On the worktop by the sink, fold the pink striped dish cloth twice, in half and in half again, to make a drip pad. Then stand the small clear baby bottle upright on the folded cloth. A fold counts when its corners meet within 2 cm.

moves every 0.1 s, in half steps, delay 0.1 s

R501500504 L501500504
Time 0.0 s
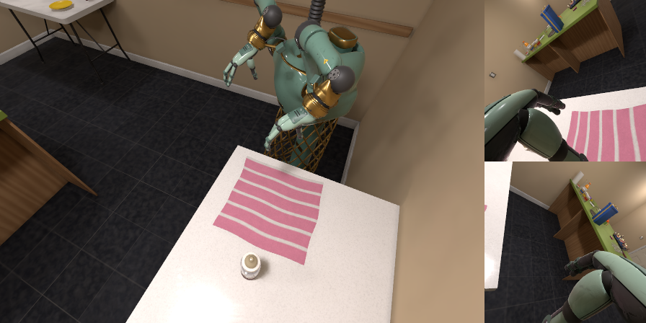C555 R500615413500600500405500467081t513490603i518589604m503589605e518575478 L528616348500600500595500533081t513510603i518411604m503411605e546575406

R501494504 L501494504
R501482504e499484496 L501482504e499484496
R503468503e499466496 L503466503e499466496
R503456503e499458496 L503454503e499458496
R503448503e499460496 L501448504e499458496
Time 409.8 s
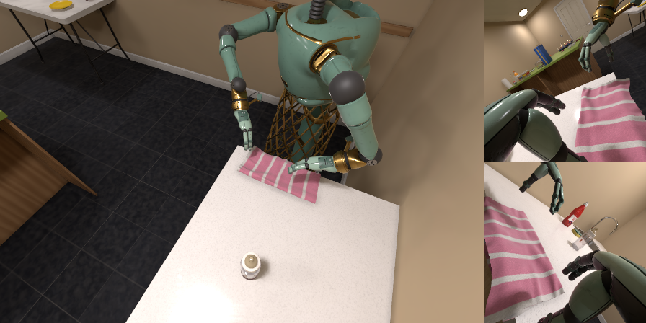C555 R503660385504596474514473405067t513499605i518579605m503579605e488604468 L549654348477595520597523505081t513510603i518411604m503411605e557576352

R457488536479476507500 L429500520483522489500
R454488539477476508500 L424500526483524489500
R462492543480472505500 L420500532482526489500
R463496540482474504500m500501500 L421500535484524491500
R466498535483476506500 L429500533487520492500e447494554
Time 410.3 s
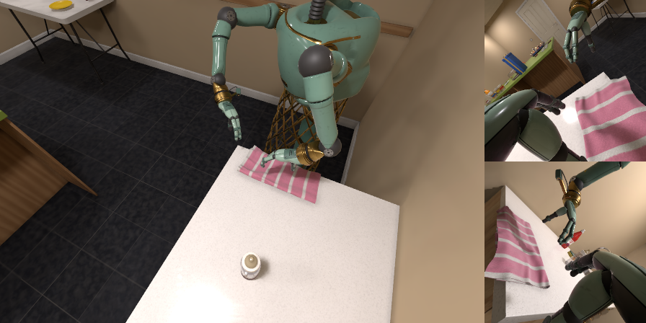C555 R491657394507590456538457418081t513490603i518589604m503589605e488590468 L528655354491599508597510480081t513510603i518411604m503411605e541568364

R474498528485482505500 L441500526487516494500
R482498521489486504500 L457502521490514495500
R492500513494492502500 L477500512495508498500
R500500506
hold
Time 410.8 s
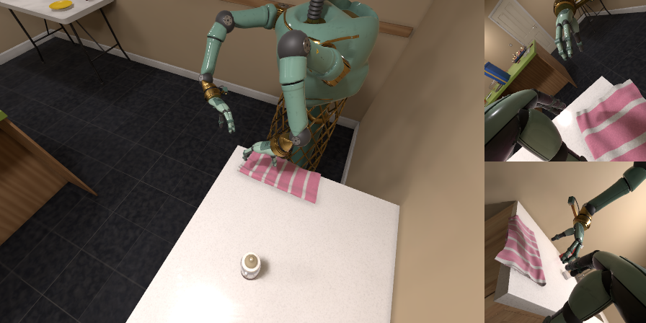C555 R484657399511585449550451429081t513490603i518589604m503590605e486593471 L515655359498600500595502467081t513510603i518411604m503411605e531567376

hold
L501500504
hold
hold
R499500504
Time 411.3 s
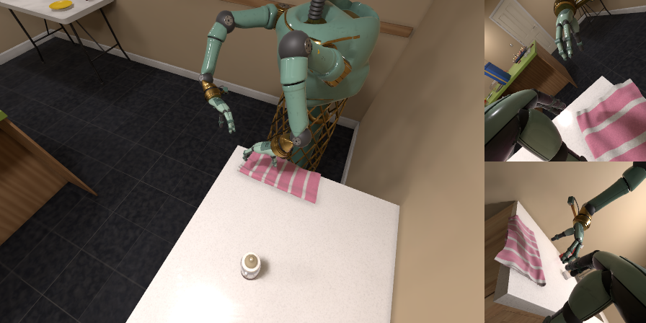C555 R484656399511585449550451429081t513490603i518589604m503590605e486593471 L515655358497600501595503468081t513510603i518411604m503411605e531567376

hold
hold
hold
R503500503 L501502504
R503512503e503518490 L501512504e496518501
R503528503e503534490 L501528504e496534501
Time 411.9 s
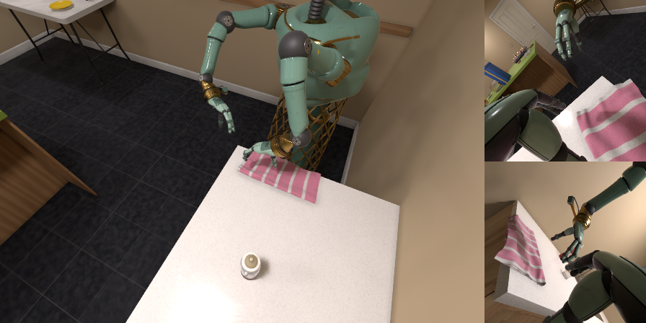C555 R484657399511585449550451429081t513490603i518589604m503590605e486594471 L515655358497600501595503468081t513510603i518411604m503411605e531567376

R503540503e502546495 L501540504e497544499
R503542503e501550496 L501544502e497546499
R501536504e501544496 L503538501e498544501
R501522504e501530496 L503522503e497528503
R504508505
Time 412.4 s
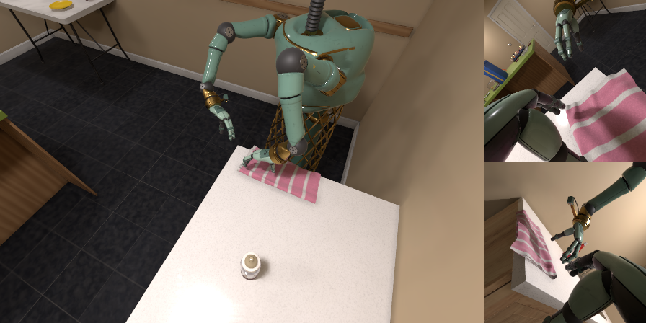C555 R484667398511585449550451428081t513490603i518589604m503590605e487605470 L515666358498600501595503468081t513510603i518411604m503411605e531578376

hold
hold
R503500503
hold
hold
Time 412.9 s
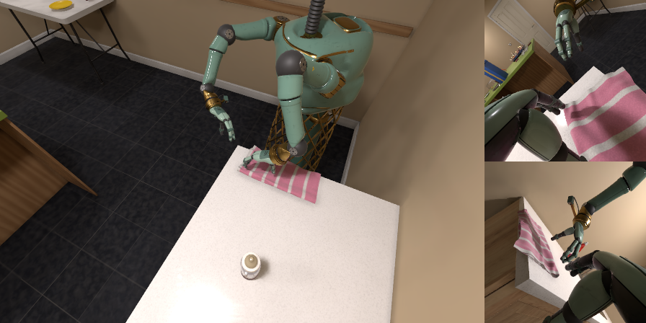C555 R484668399511585449550451429081t513490603i518589604m503590605e487605470 L515666359497600501595503468081t513510603i518411604m503411605e531578376

hold
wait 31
L500514523500512500500
L500528542499522498500
L500534536499516498500
L498534518500508500500
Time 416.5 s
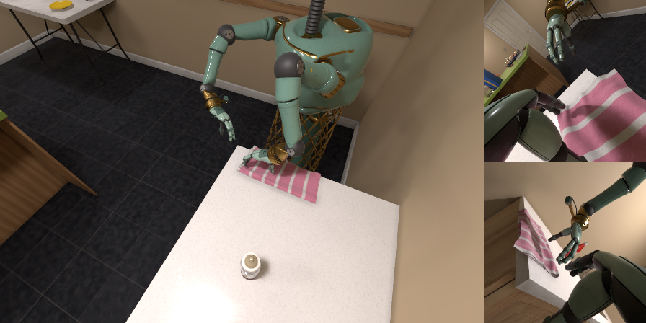C555 R484668399511585449550451429081t513490603i518589604m503590605e487605470 L515669363498600501592502460081t513510603i518411604m503411605e529580376

L496522499500504500500
L494506489
L495500487
L495500485
L493498486
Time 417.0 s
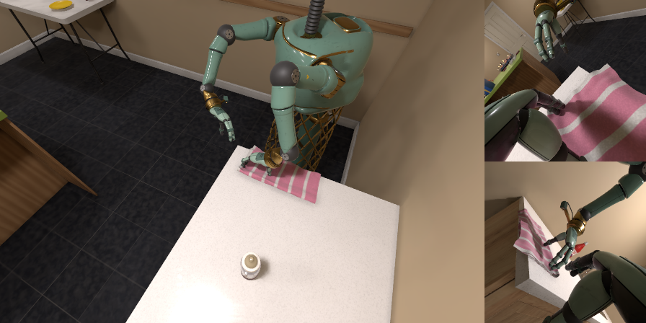C555 R484668398511585449550451429081t513490603i518589604m503590605e487605470 L513674362499600501590501456081t513510603i518411604m503411605e528584374

L493498486
L493500486
L494500487
hold
L500498500
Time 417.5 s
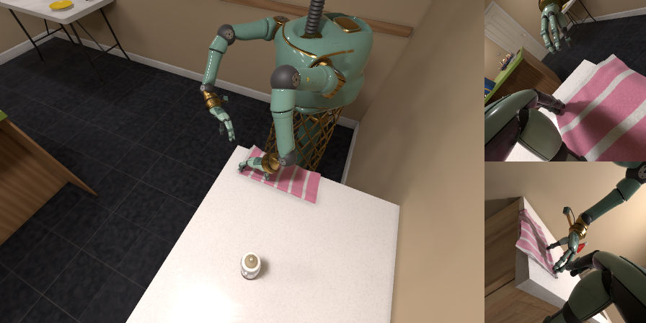C555 R484668399511585449550451429081t513490603i518589604m503590605e487605470 L511674357499600501590501456081t513510603i518411604m503411605e528585373

hold
hold
L503500503
hold
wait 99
R527504499497506497500
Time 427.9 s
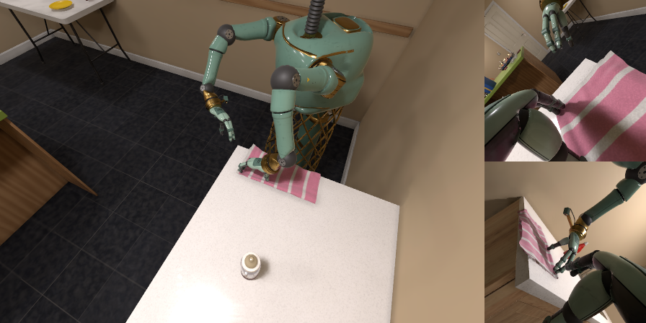C555 R484668399511585449550451429081t513490603i518589604m503590605e487605470 L511674357499600501590502456081t513510603i518411604m503411605e528585373

R551508493494512494500
R559510493493514492500
R563512491493516492500
R566514490494516489500e491566537
R569514491494512489500e501612557
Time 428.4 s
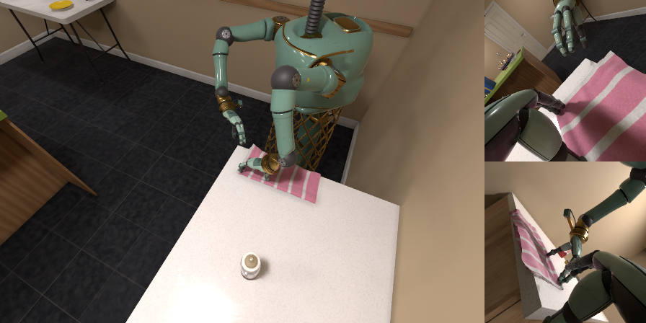C555 R499671395510582443536444426081t513490603i518589604m503590605e484613478 L511674357499600501590502456081t513510603i518411604m503411605e528585373

R563512491493514492500
R553512488493516492500
R547516476494512496500
R541516465
R527502467
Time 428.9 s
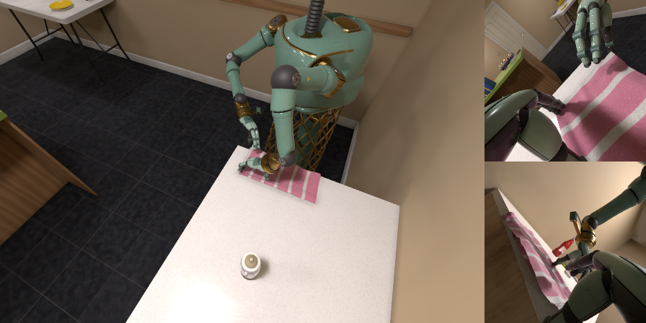C555 R513675389508579439525439425081t513490603i518589604m503590605e493643485 L511674357499600501590502456081t513510603i518411604m503411605e528586373

R513486476e497490473
R506478492
R503478501
R501480504
R501480502
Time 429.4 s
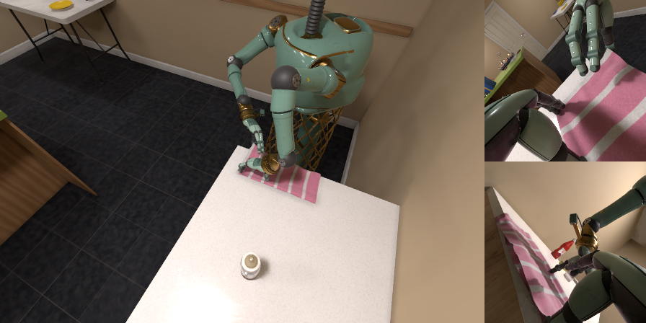C555 R514671385508578438525439425081t513490603i518589604m503590605e493641482 L511674357499600501590501456081t513510603i518411604m503411605e528585373

R502482499
R501482497
R501482497e488476489
R500484500e489476491
R501488502
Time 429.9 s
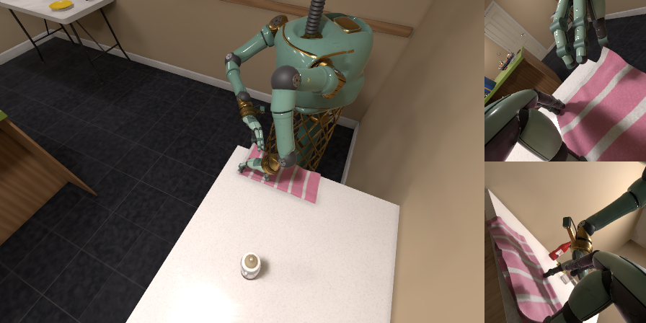C555 R514666384508578438525439425081t513490603i518589604m503590605e491638481 L511674357499600501590502456081t513510603i518411604m503411605e528586373

hold
hold
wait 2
R503500501
hold
R503500501
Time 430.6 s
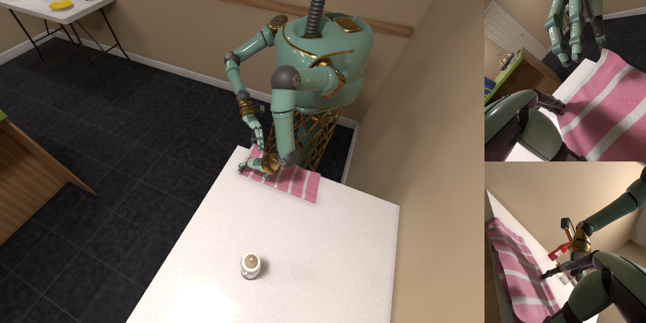C555 R514665384508578438525439425081t513490603i518589604m503590605e490636480 L511674357499600501590502456081t513510603i518411604m503411605e528585373

hold
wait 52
R503500503499502498500t500502500i500499500m500499500 L501498504
R501502504499512498500t500508501i500495501m500495500 L503488503
R496502508501522497500i500494501 L505478502
R494502508501530496500i500494501m500495500 L505472502
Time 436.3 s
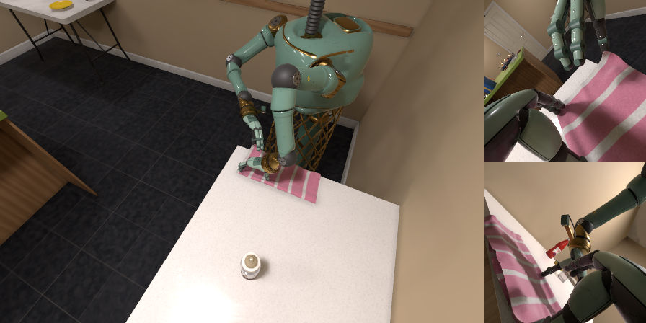C555 R513665384505578438520438424079t513494604i518586605m503587605e492639481 L511672357499600501590501456081t513510603i518411604m503411605e528585373

R494502508499536496500t500506500i500492500m500491500 L505468502t500491501i500507501m500504500e500486513
R492504509499538496500t500506500i500488500m500488500 L510470503t500490501i500515501m500512500e501488510
R492504509499538496500t500506500m500488500 L515478506504500499500t500491501m500512500e504490505
R494504508499538496500t500506500i500496500m500495500e555540494 L520486510506500498500t500493501i500504500m500511500e504496499
R496506508499538496500t500504500m500499500e554532492 L525492512508500497500t500494500i500502500m500505500
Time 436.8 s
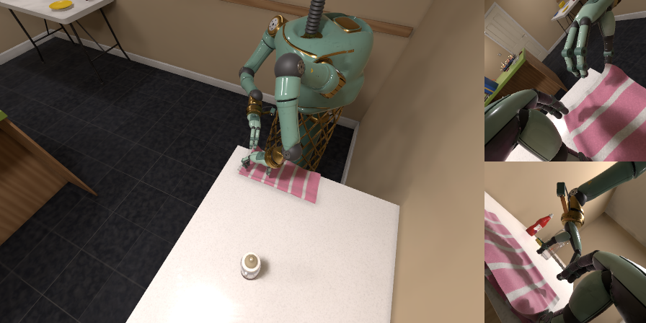C555 R510667386486578440488438422055t513504604i518572605m503572605e509657484 L514665358499600503590502456064t513500604i518425605m504423605e530579376

R497504510499536496500t500510500i500495500m500498500 L528496514509500497500t500496500i500502500m500499500
R498504511501536496500t500503500i500498500m500499500e563528487 L529496517509500495500t500491500i500508500m500501500
R497504510499532496500t500510500i500493500m500495500 L534498526509500495500t500495500i500505500m500505500
R499504509499524498500t500498500i500501500m500499500 L540504535509500497500t500495500i500505500m500505500
R500502506500512500500i500502500 L544512548511500496500t500497500i500503500m500505500
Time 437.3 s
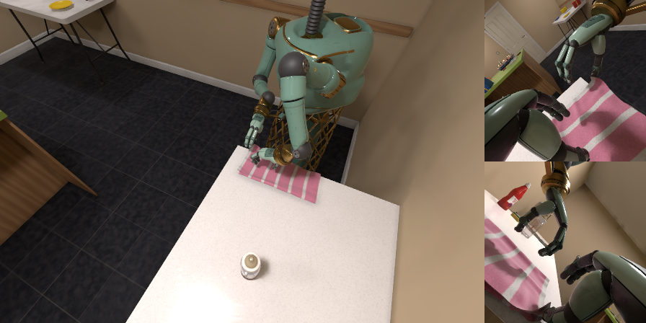C555 R509668388471579446463439430043t513513604i518567606m503569605e524664481 L523665364502599511590503457050t513491605i518431605m504428605e532578374

R501500502500504500500 L544518555511500494500m500505500
Rm500501500 L531530540t500493500i500504500m500503500e493524486
L515536520t500499500i500501500m500503500
L505524509t500494499i500504499m500502499
Lt500502500i500499500m500501500
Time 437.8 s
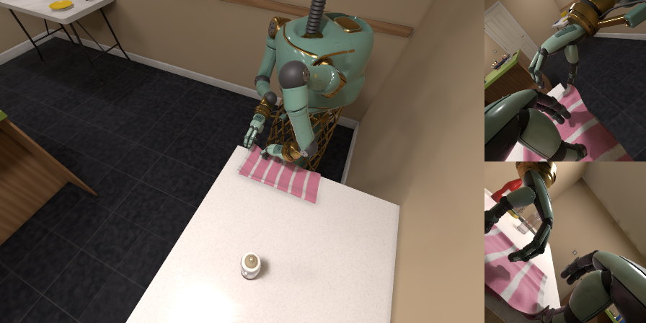C555 R509668388471579446462439431049t513509604i518570605m503570605e524664481 L530671372505599516590503457041t513487605i518434605m504432605e532582371

Li500498500
hold
hold
hold
L501502502
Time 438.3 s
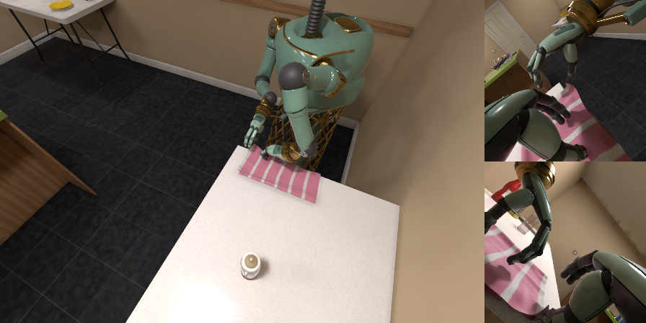C555 R509668388471579446462439431049t513508604i518570605m503571605e525664481 L530672372505599516590503457043t513488605i518433605m504433605e532582371

L501508502
L503510503
L503510503
L501510504
L501512504
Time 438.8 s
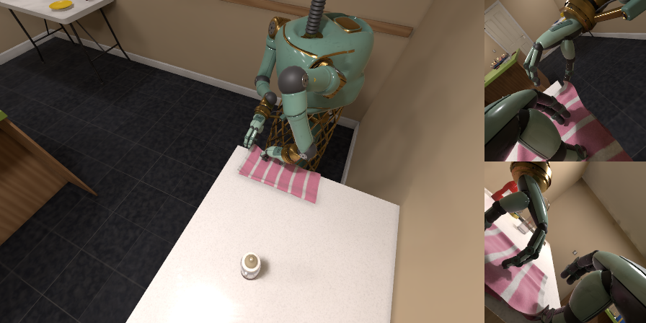C555 R509668388471579446462439431049t513508604i518570605m503571605e524664481 L530674372505599516590503457043t513488605i518433605m504433605e532584369

L501512502
L501500504
hold
hold
L503500501
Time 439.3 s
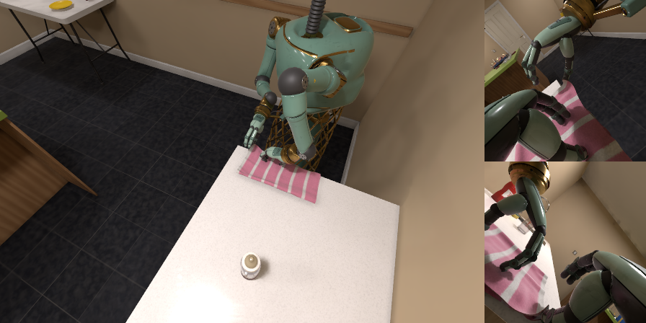C555 R509668388471579446462439431049t513508604i518570605m503571605e524664481 L530675372505599516590503457043t513489605i518433605m504433605e532585369

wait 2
L501500502
L501502502
L501504504m499499500
Lt499500500
hold
L501506502m500499501
hold
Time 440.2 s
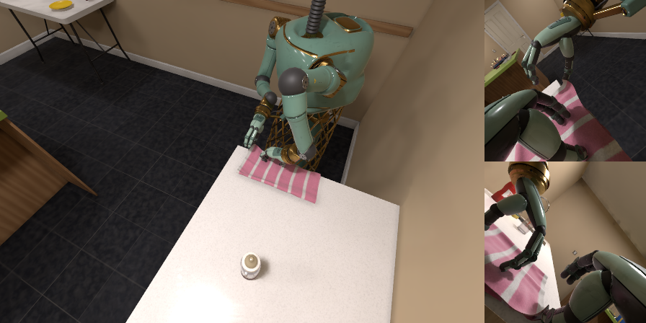C555 R509668388471579446462439431049t513508604i518570605m503571605e524664481 L530675372505599516590503457043t512489605i518433605m503433605e532585369

hold
R504504494 L503506501502500499500
R507508489
R506508485
R501504485
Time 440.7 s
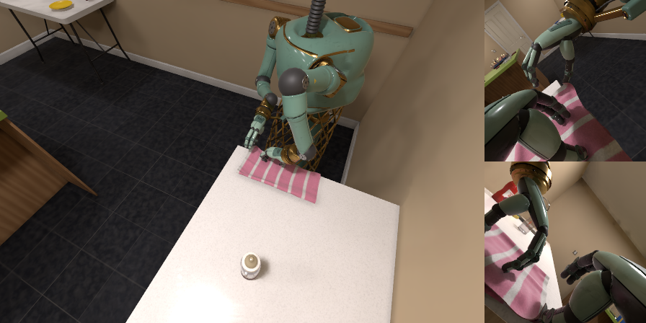C555 R509669387471579446462439431049t513508604i518570605m503571605e525664480 L530675372505598517590503457043t513489604i518433605m503433605e532585368

R499502484
R497502484
R497500491 L501504502
hold
L501506504m500499501
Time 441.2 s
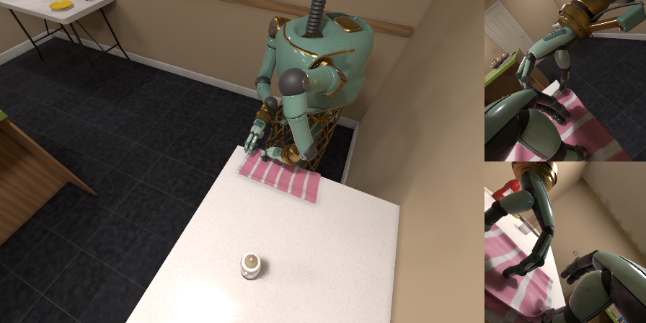C555 R509670382471579446462439431049t513508604i518570605m503571605e525663476 L530675372505598517590503457043t513489605i518433605m503433605e532585369

hold
R499500504498500501500
R498504511 L501504502
R494506519
R495508523
R500510523e505506521 Lm499498502
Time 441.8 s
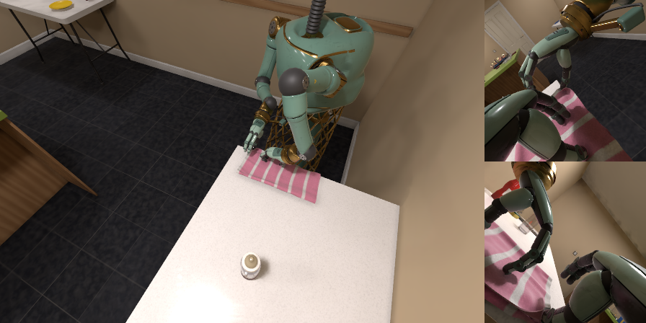C555 R508670384470579446462438431049t513508604i518570605m503571605e524663478 L530675372505598517590503457043t513489605i518433605m504433605e532585369

R502510525e508506523 L503506503t500499500
R502510525e503506522
R500510525501500502500e501504523
R500506525 L501506502m500498501
R498502524
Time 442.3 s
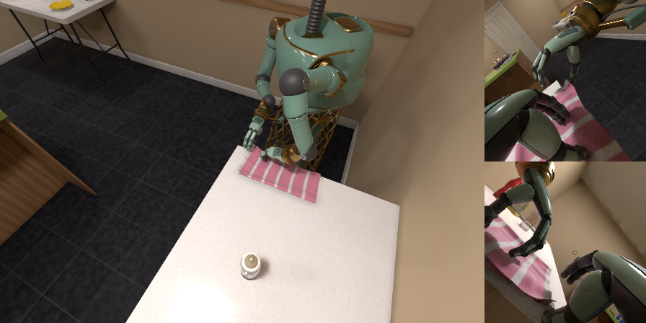C555 R508673390470579446462438431049t513508604i518570605m503571605e525665485 L530675372504598517590503457043t513489605i518433605m503433606e532585368

R496500525
R494498525
R493496523
hold
R499500504 Lm500497501
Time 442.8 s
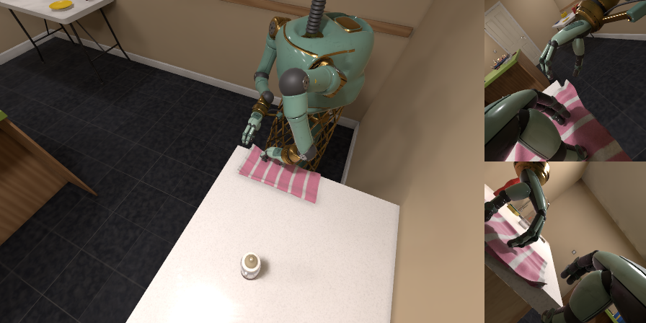C555 R507673397470579446462438431049t513508604i518570605m503571605e523664491 L530675372504598517590503457043t513489605i518433605m503433605e532585368

R501500502
hold
R499500503500498500500t500496500i500504500m500504500
R488498508501490502500t500489500i500511500m500511500
R477494512501480504500i500510500m500510500 Lm500497500
R468492517502470506500
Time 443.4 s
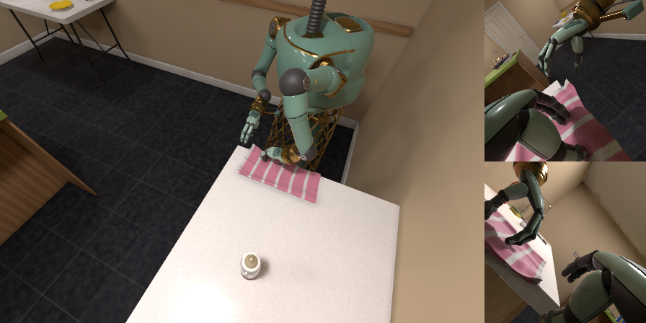C555 R505672398472579445467438429063t512502605i518577606m503577605e521664492 L530675372504598517590503457043t513488605i518433605m504433605e532585368

R462490519502466506500e419452534
R460490520504464505500e420440532
R462490517504464507500t500496500i500504500m500504500e419426523 Lm499498501
R462492513503464508500t500492499i500508499m500509500
R463494510504464505500m500508500
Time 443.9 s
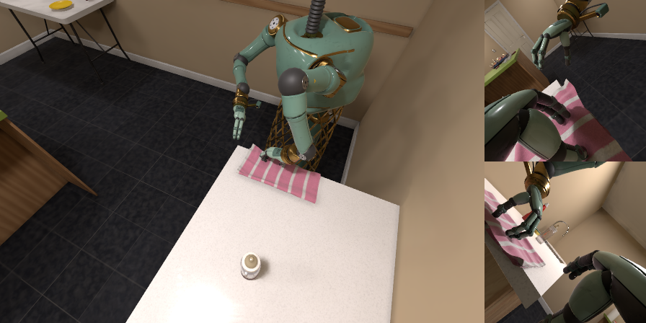C555 R495670402486579440495439421075t512495604i518584606m503583605e499649501 L530675372505598517590503457044t513489604i518433605m503432605e532585368

R463494509504466505500
R460496505502466506500
R459496504503464508500 Lm500498502
R461494505504464507500 L503506501
R463496504504466507500
